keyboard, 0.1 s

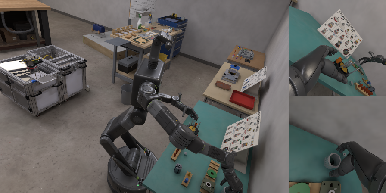R 625 956 567, 0 100 0, 69 0 -72, 82, tips 15 -2 125, 24 95 126, 6 95 126, -10 40 66, -21 39 59. L 510 936 1157, -2 9 -100, -100 0 2, 96, tips 15 12 123, 21 -106 124, 4 -106 125, -13 -107 122, -28 -104 102. Base. Camera 1840, 8 56 82, 99 -14 0

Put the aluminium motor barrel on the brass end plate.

R> f7 w1
